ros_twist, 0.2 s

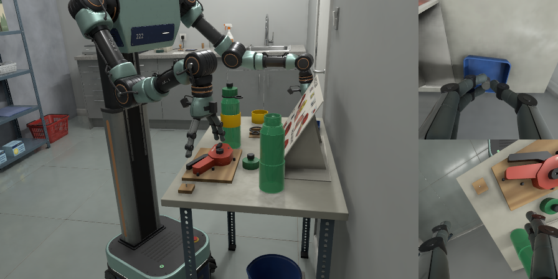R 544 -237 163, 0 0 -100, 0 100 0, 126, tips 0 -75 146, 12 74 147, -12 74 147. L 578 472 69, 11 5 -99, -38 92 0, 5, tips 0 11 145, 12 -10 146, -12 -12 146. Base. Camera 1141 -970 536, -58 73 -36, 79 61 -5

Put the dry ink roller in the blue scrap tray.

right_twist: {linear: {x: 0.000, y: 0.000, z: 0.000}, angular: {x: 0.00, y: 0.00, z: 0.00}}
right_gripper: {position: 0.126}
right_thumb: {thumb_x: 0.000, thumb_y: 0.000, thumb_z: 0.000}
right_index: {index_x: 0.000, index_y: 0.000, index_z: 0.000}
right_middle: {middle_x: 0.000, middle_y: 0.000, middle_z: 0.000}
left_twist: {linear: {x: 0.004, y: -0.001, z: -0.018}, angular: {x: 0.00, y: 0.00, z: 0.00}}
left_gripper: {position: 0.000}
left_thumb: {thumb_x: 0.000, thumb_y: 0.000, thumb_z: 0.000}
left_index: {index_x: 0.000, index_y: 0.000, index_z: 0.000}
left_middle: {middle_x: 0.000, middle_y: 0.000, middle_z: 0.000}
cmd_vel: {linear: {x: 0.000, y: 0.000}, angular: {z: 0.00}}
